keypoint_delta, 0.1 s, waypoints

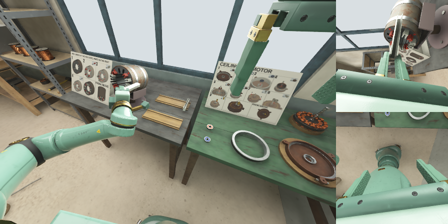R 167 93 141, 0 100 0, 99 0 -16, 110. L -206 283 421, -32 4 95, -26 96 -13, 15. Base. Camera 530, 0 70 71, 100 0 0

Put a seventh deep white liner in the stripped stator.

R500500500 L453491499515455507515487500 B500500500
